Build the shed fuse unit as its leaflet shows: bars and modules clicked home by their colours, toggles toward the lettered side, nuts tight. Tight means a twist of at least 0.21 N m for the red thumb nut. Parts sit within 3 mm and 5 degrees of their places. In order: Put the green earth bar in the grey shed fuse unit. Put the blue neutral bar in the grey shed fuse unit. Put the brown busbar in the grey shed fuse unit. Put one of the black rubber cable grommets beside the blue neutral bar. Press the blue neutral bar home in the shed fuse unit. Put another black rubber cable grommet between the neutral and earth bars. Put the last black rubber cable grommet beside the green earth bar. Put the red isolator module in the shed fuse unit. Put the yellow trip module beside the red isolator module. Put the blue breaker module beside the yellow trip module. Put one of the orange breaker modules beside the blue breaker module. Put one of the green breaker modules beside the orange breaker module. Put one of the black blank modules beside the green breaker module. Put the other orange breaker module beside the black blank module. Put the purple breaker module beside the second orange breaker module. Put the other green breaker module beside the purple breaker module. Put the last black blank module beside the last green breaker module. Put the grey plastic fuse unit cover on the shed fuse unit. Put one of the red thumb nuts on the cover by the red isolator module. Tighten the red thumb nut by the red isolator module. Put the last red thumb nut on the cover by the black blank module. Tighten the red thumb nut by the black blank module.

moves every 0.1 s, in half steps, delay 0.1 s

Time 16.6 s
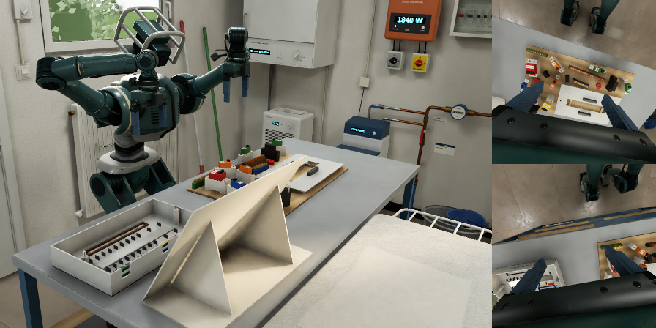C520 R428603601498600500552501585110e354560603 L496586656499600502551499586110e494563725

hold
R500496500 L500496500
R500484500e500484500 L500484500e500484500
R500470500e500468500 L500470500e500468500
R500456500e500458500 L500456500e500456500
R500448500e501454502 L500448500e495454498
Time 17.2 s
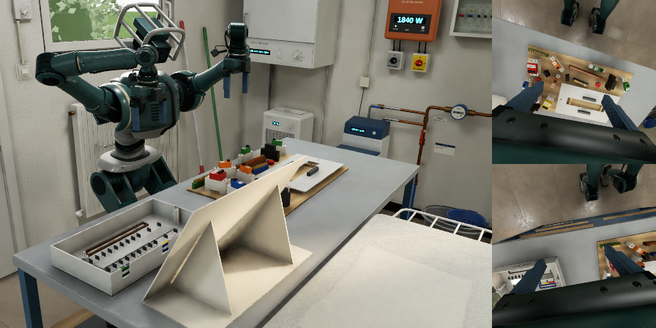C520 R428597601498600500552501585110e354555603 L496580656499600502551499586110e494558725

R500448500e501454502 L500446500e494454496
R500454500e501456502 L500454500e497456499
R500458500e500458500 L500460500e500458500
R500460500e500458500 L500460500e501458502
R500462500e499460498 L500460500e503460501
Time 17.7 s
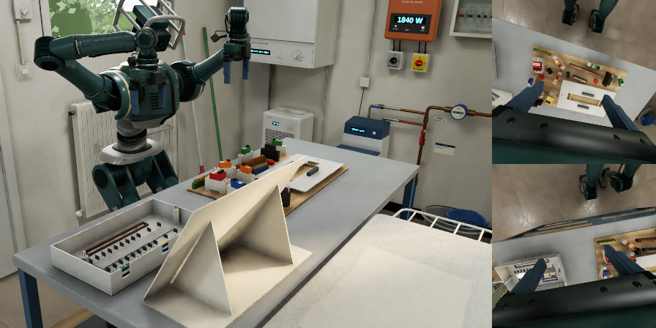C520 R428584601498600500552501585110e354543604 L496568656499600502551499586110e493546724

R500458500e500456500 L500458500e502458499
R500456500e500456500 L500458500e500456500
R500458500e500458500 L500458500e500458500
R500466500e499462498 L500464500e503462503
R500478500e499470496 L500478500e508470503
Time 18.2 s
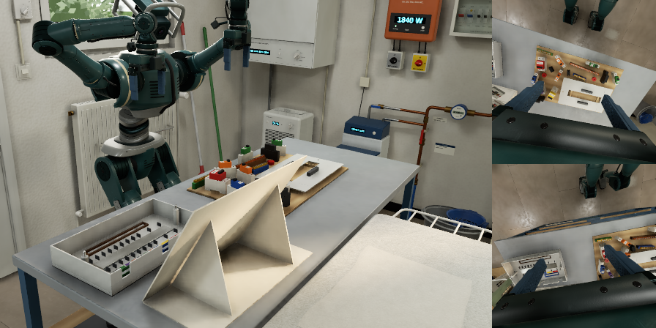C520 R428574601498600500552501585110e354532604 L496557656499600501551499586110e493535724

hold
hold
hold
hold
hold
L500498500 B500499500
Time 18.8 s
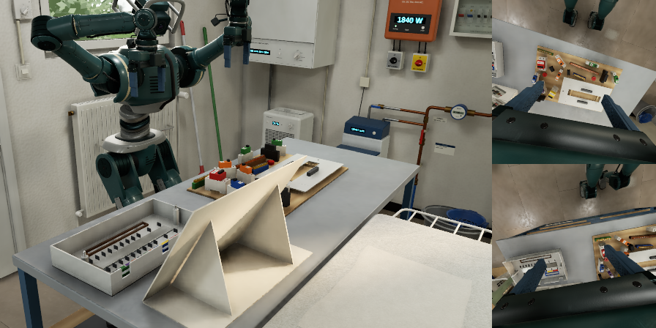C520 R428573601498600500552501585110e354530603 L496556656499600502551499586110e494533725

B501496500
B501491500
B502485500
B503479500
B504474500
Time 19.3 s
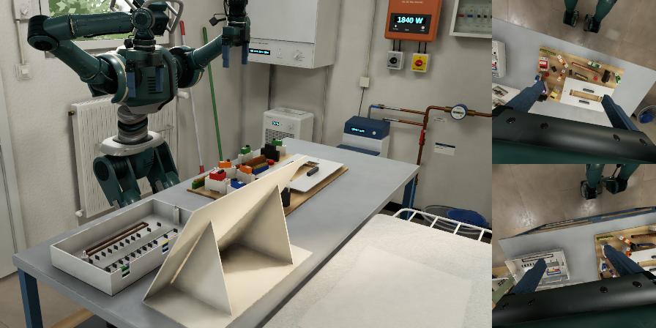C520 R426573596498600500552501585110e352530598 L494556651499600501551499586110e492533720

B505470500
B505467500
B505465500
B505463500
B506462500
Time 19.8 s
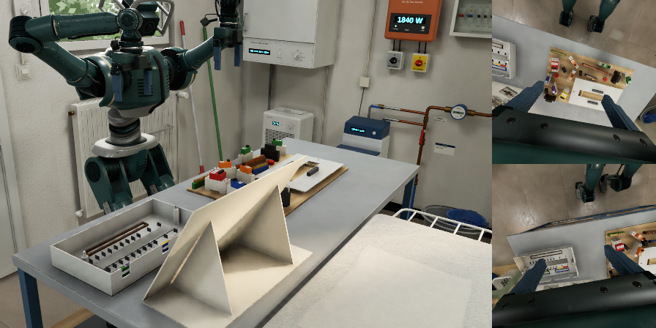C520 R419573579498600500552501585110e345530582 L487556635499600501551499586110e485533703

B506463501
B506464501
B505465500
B504469500
B504473500
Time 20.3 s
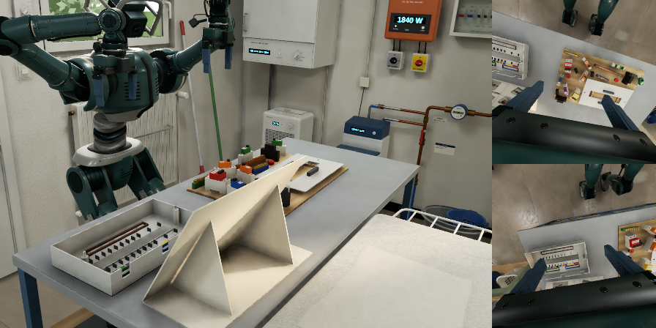C520 R412573561498600500552501585110e338530564 L480556617499600502551499586110e478533686

B504477500
B503482500
B502488500
B501493500
B500498503
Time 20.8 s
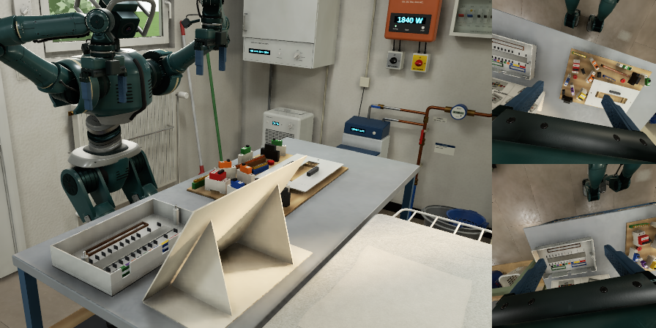C520 R409573554498600500552501585110e335530556 L477556609499600502551499586110e475533678

B500500511
B500501524
B500500537
B500500549
B500499558
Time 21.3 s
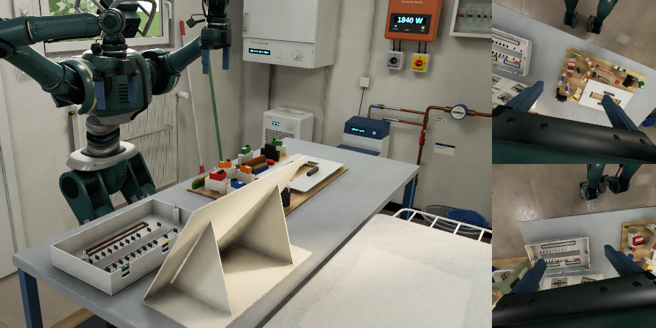C520 R420573557498600500544501590110e347530553 L483556620499600501542499591110e474533688

B500500567
B500500573
B500500577
B500500579
B500500580
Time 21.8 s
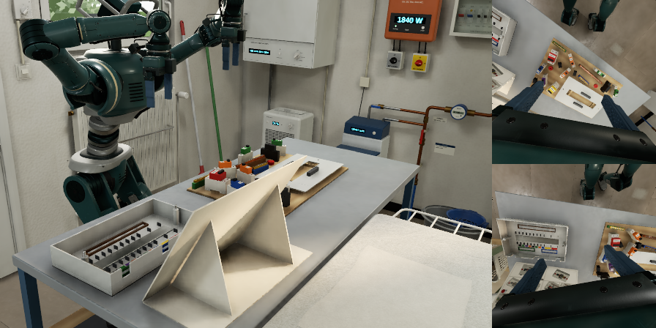C520 R449573572498600499518501598110e379530548 L493556649499600501517499599110e466533712

B500500577
B500500572
B500500568
B500500559
B500500548
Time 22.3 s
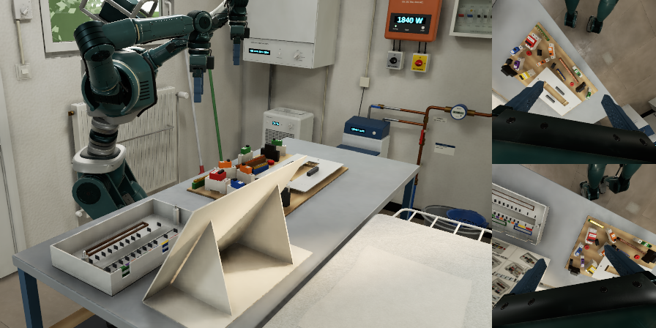C520 R472573594499600499493501600110e411530552 L495556679498600501491499600110e453533733

B500500537
B500500525
B500500512
hold
hold
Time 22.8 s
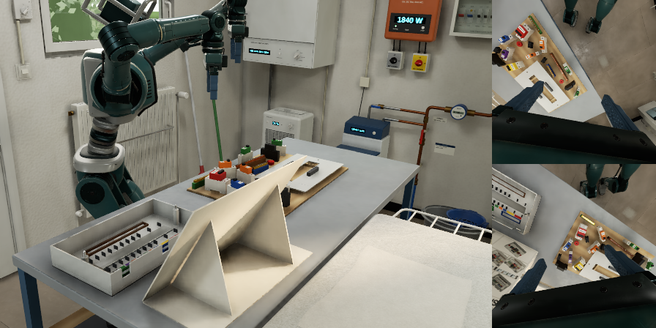C520 R478573601499600499485501599110e420530555 L494556688498600500484499599110e448533739

hold
hold
R501504491499502498500
R500508478501506497500
R502516454502510493500
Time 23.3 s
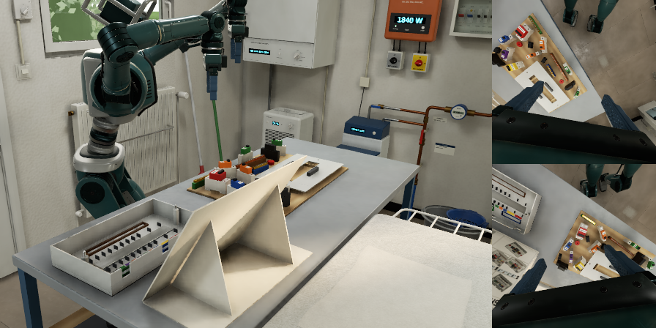C520 R478573599500600499486501599110e419532554 L494556688498600501484499599110e448533739

R502522433501514491500
R502530416500518489500
R504532413499520487500e477604455
R502528433500516489500e484584470
R502516459500510494500e492552484
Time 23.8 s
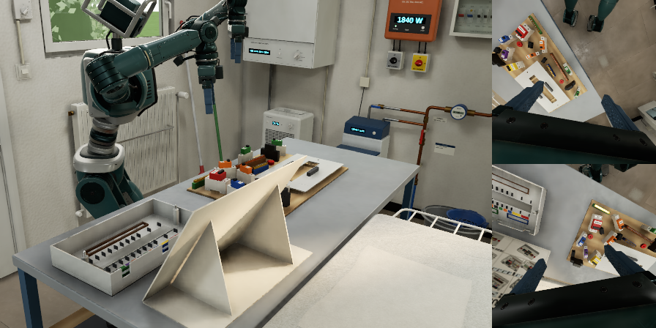C520 R478580580510600500501500600110e414554543 L494556688498600501484499599110e448534738

R499508475499506496500
R500508477497506497500
R500510472499506496500e504544494
R501510474
R500508478499504496500
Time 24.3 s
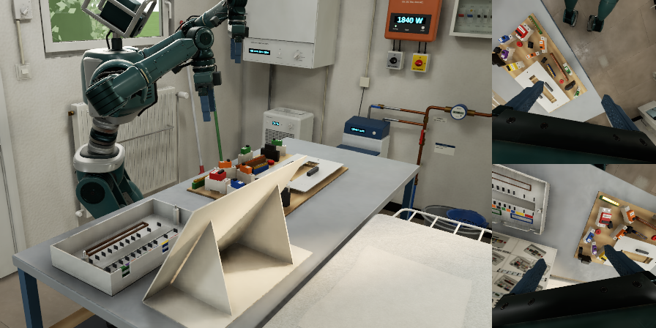C520 R479583573513599499506500600110e414565541 L494556688498600501484499599110e448533739

R499510475499506496500e452458499
R500518449499512492500e418430503
R499530419498518488500
R499536402499522485500
R502538397499522485500
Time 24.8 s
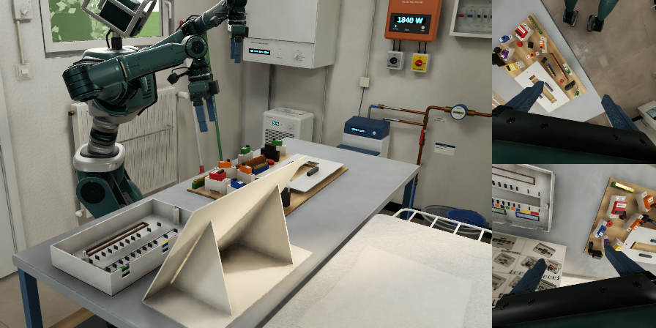C520 R479589558520598496518501598110e396553542 L494556688498600501484499599110e448533739

R502538399497522486500
R503538401495522487500
R503536401495522487500
R502536399492522486500
R501534401492522486500
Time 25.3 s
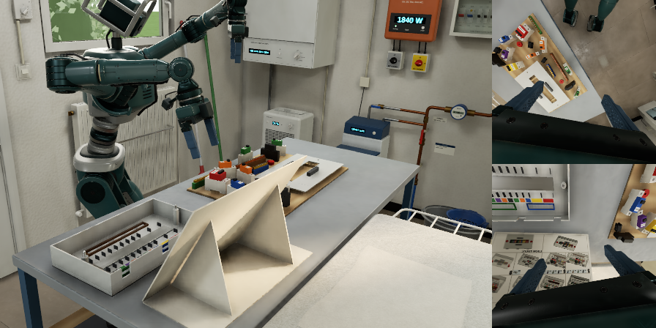C520 R479598531531594487537500593110e386551544 L494556688498600501484499599110e448533739

R501534401493522488500
R502534399493522488500
R503536401493522488500
R502532409493520488500e509518495
R503526422492516490500
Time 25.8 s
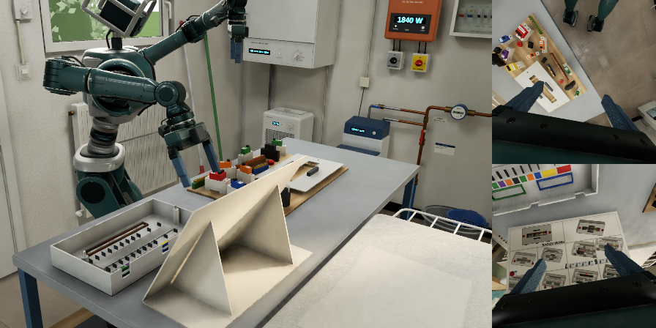C520 R479607505537590476555500584110e386553543 L494556688498600501484499599110e448533739

R502520444493512492500
R500512466496508495500
R500506483
hold
hold
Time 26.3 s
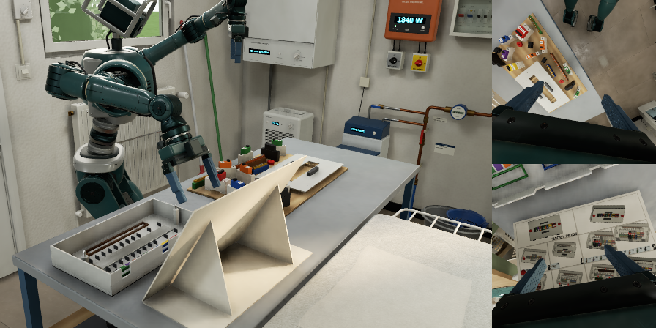C520 R479610497539587471560500580110e388555543 L494556688498600501484499599110e448533738

hold
R498500505501504502500
R494502507501508502500
R488504513503516503500
R481506518506522504500
R474508523507528508500
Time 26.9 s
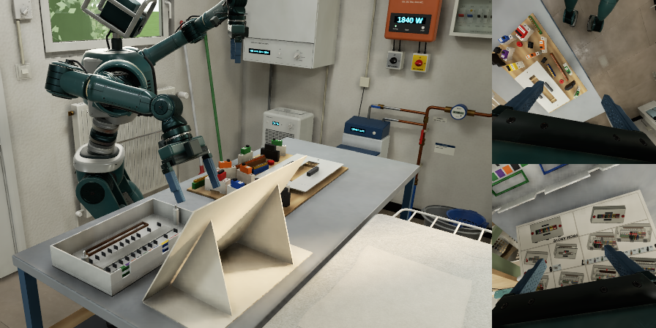C520 R477611499535588469566500575110e387553543 L494556688498600501484499599110e448533738

R471510524508534510500
R472510528510536509500
R473510530509534507500
R471510530511534507500
R470510528511534507500e498496501
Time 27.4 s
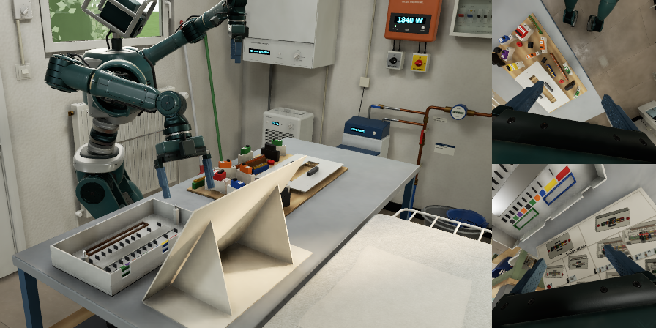C520 R469614506519593468585501552110e387549545 L494556688498600501484499599110e448533738

R473510530510536505500e498498501
R473510531510536505500
R471510530512534504500
R472510532514534503500
R471510530512534504500
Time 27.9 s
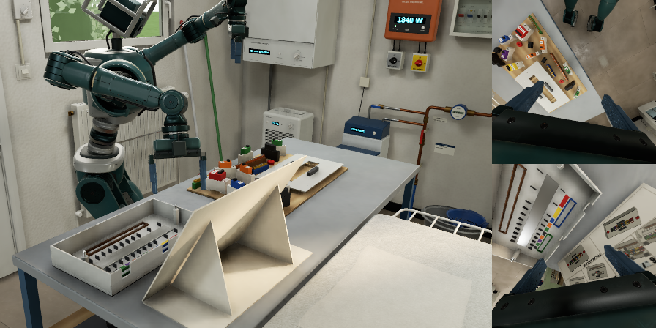C520 R461616514506596474597500523110e387548545 L494556688498600501484499599110e448533738

R473510531511534502500
R473510531513536501500
R473510531513536499500
R472510534513536499500
R474510533513534499500
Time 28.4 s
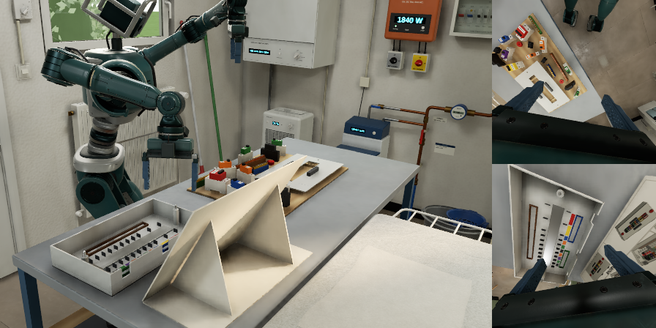C520 R454619523498599484600500491110e384545546 L494556688498600501484499599110e448533738

R474510533513534499500
R476510533512534498500e479500506
R476510533511534496500
R475508531511534496500
R478508527511530496500
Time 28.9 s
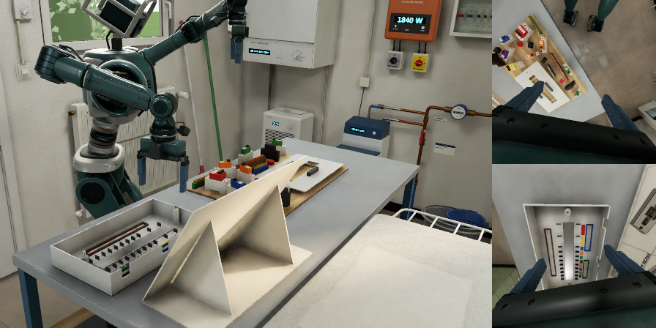C520 R447622532497600495592501461110e379544548 L494556688498600501484499599110e448533738

R483506523509526495500
R489504515506518498500
R493502509504512499500
R497502503
hold
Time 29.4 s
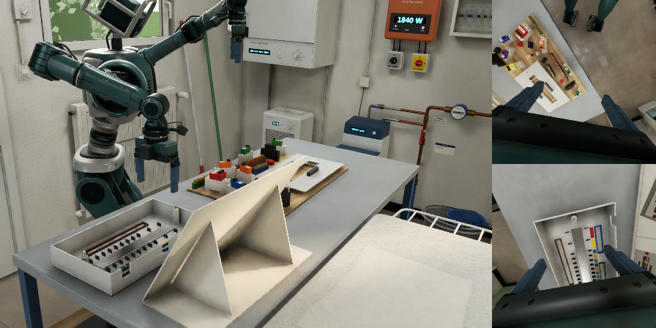C520 R444623537500600501583501445110e376543550 L494556688498600501484499599110e448533738

hold
R502502510
R505504524500500500491
R513508546
R520510565500502500484
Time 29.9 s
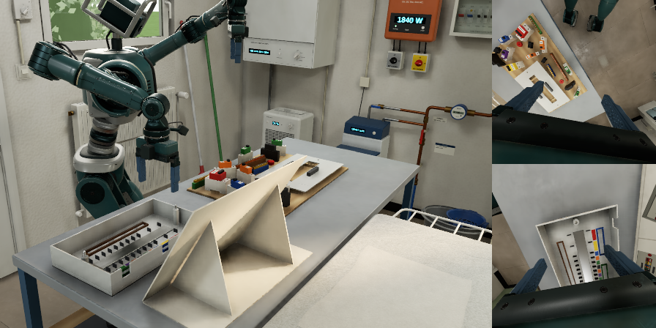C520 R445624541500600501583501444101e377543550 L494556688498600501484499599110e448533738

R526514584
R527516594500502500491e533510485
R527516599e540518481
R527516599502500499491
R525516600502502499500
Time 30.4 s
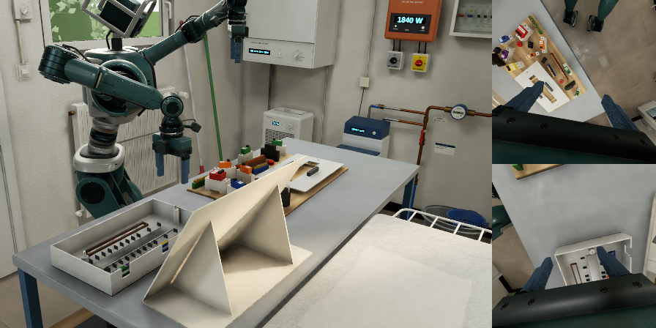C520 R452628565500600501582501443075e386546546 L494556688498600501484499599110e448533738

R526516602500502500491
R526516602500502500500
R527516601502502499491
R527516601
R527516601500502500491
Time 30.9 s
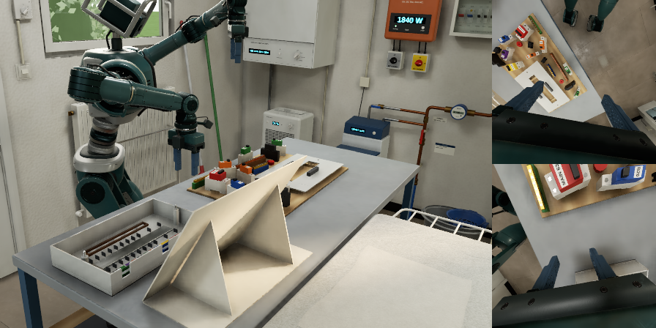C520 R459632592500600502582501442058e407561541 L494556688498600501484499599110e448533739

R525516600
R526518597500502500493
R524516591e600604544
R522512580
R516508558
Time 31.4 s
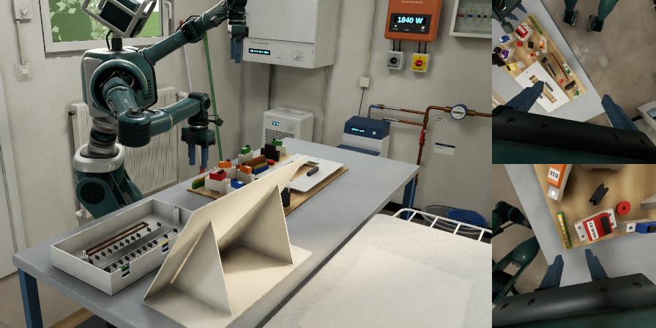C520 R465636616500600501581501441042e434589549 L494556688498600501484499599110e448533738

R507506536
R502504516
R500502506502500499503
hold
R500500500500500500495
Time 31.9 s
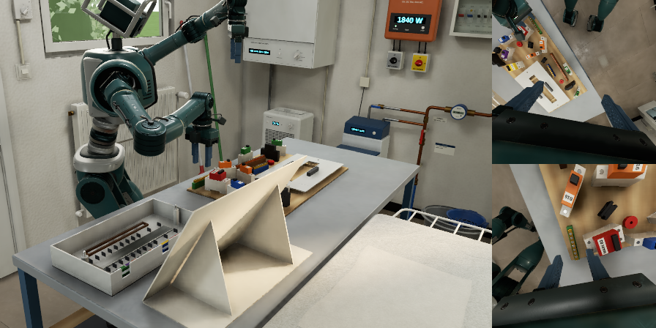C520 R466637621500600502581501441045e438593552 L494556688498600501484499599110e448533739

hold
hold
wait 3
R500506500500500500496
R500514500500500500487
R500526500
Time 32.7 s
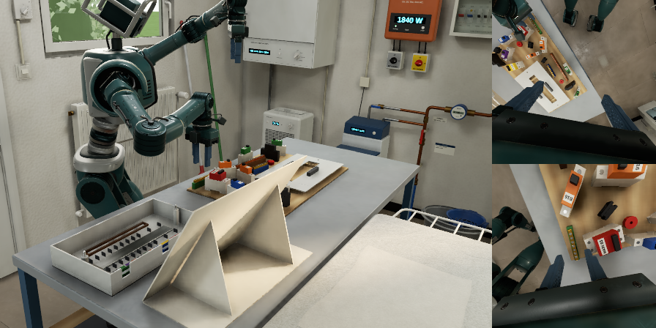C520 R466637621500600501581501441035e438594552 L494556688498600501484499599110e448533739

R498536501500502500491
R498546501
R498552501
R500552500
R500544500
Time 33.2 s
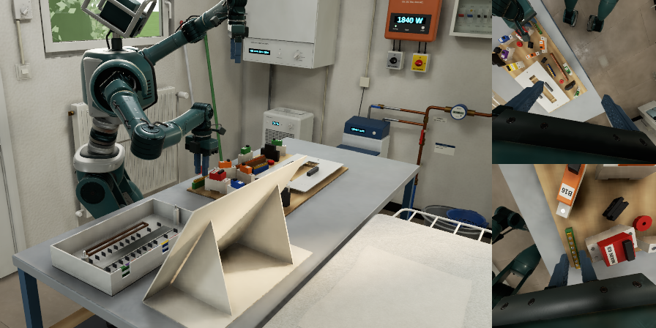C520 R466648621500600501580501440022e436597553 L494556688498600501484499599110e448533739

R500530500
R500518500
R500508500
hold
hold
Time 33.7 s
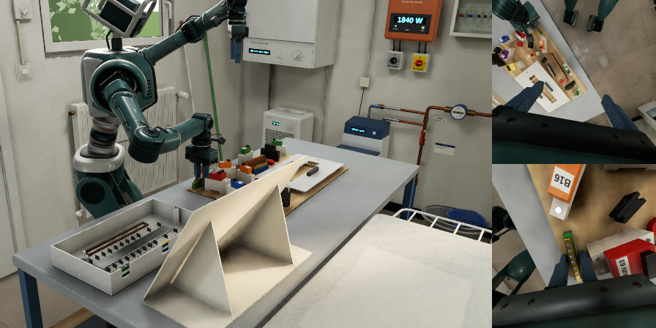C520 R466654621500600501580501440022e436598553 L494556688498600501484499599110e448533739

R500500500500500500486
hold
hold
hold
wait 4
R500492500
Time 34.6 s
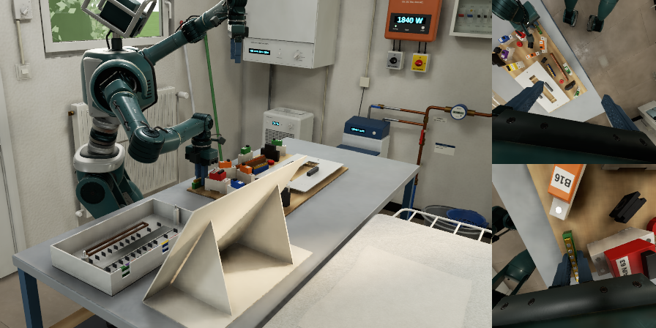C520 R466654621500600501580501440013e436598553 L494556688498600501484499599110e448533739

R500482500
R500462500
R500446500
R498434494
R496430484
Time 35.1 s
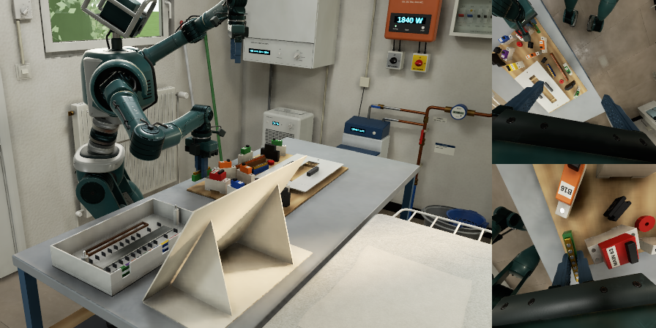C520 R466644621500600502580501440013e437595552 L494556688498600501484499599110e448533739

R493438464
R490454444500498500500
R485472420
R479486405
R479494399
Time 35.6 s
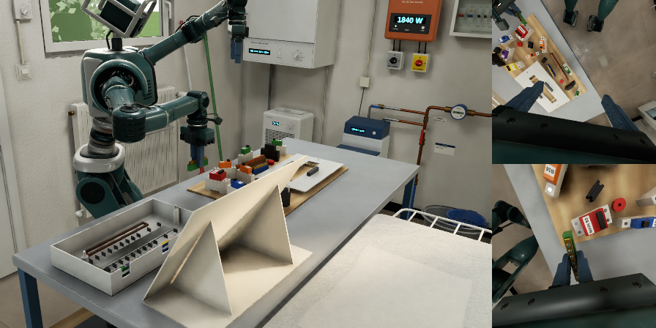C520 R462633604500600502581501441013e421576542 L494556688498600501484499599110e448533739

R480498396
R479498394500498500500e403396503
R476500391
R476500391
R477500393
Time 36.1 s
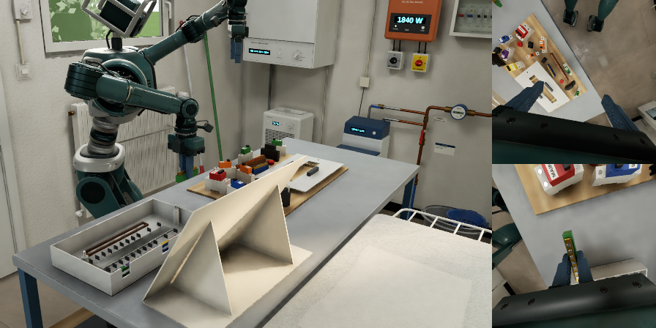C520 R457633577500600502581501442013e396550543 L494556688498600501484499599110e448533739

R480498396498498501500
R479498394
R478500397
R476500396e467494510
R476500398500498500500
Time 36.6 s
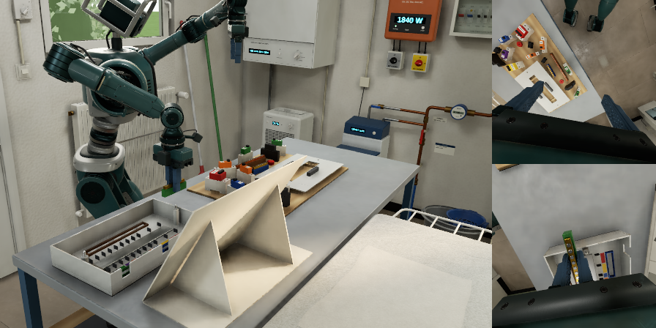C520 R451633549500600502582501442013e386543547 L494556688498600501484499599110e448533739

R477500395
R477500395
R478500397498498501500
R477500395
R477500395
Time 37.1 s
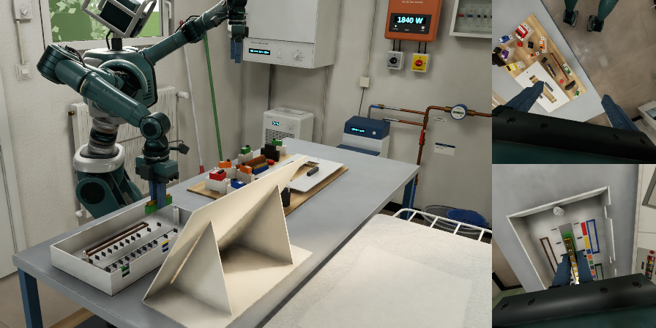C520 R445633522500600502583501444013e383546547 L494556688498600501484499599110e448533738

R477500395
R478502397500498500500e514532486
R480506403e520536484
R481512411e529536485
R486524428
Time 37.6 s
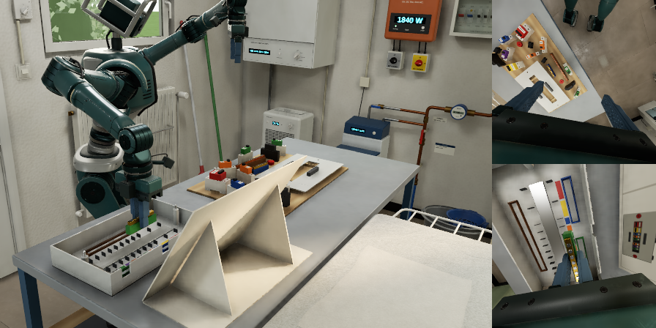C520 R439634496500600502583501444013e388554543 L494556688498600501484499599110e448533739

R491536452
R496546474
R498550490
R499548498
R500540500
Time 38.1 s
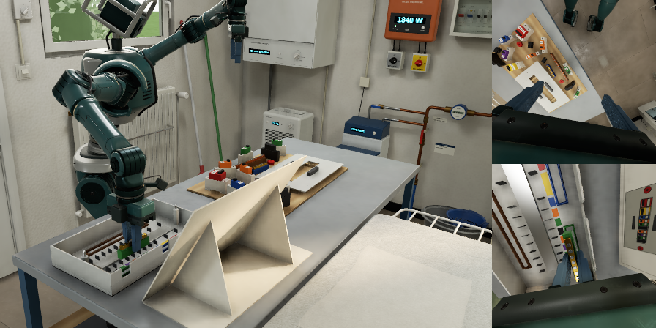C520 R438646489500600502583501444013e395560541 L494556688498600501484499599110e448533738

R501528502
R501516502
hold
hold
R500500500
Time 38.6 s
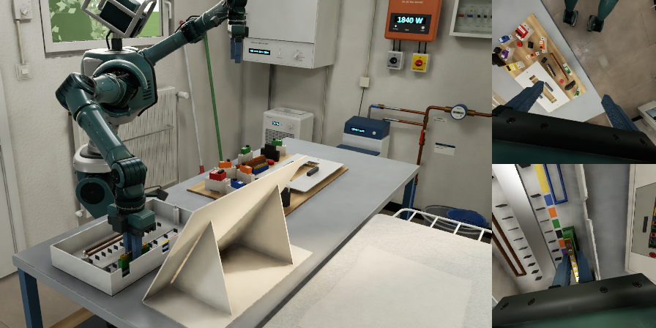C520 R438650489500600502583501444013e396562541 L494556688498600501484499599110e448533738

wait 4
R500502500500498500500
R499506498
R499508498
R499506498
R500506500
